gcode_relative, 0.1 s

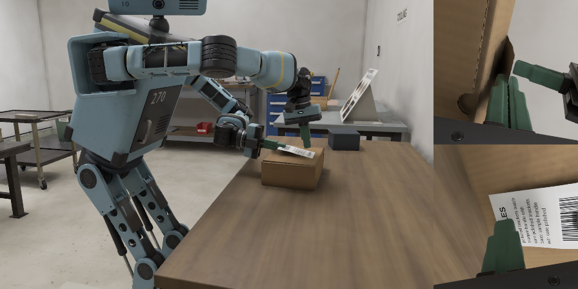R 609 -3 114, 20 -2 -98, -98 8 -20, 0. L 527 7 98, 99 -5 -14, 14 0 99, 0. Base. Camera 686 -1149 378, -31 92 -23, 95 32 -1

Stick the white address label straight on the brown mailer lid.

T1 G91 G1 X0.4 Y0.2 Z-2.1 A0.0 B0.0 C0.0 S3.7
T2 G91 G1 X0.0 Y0.0 Z0.0 A0.0 B0.0 C0.0 S0.0
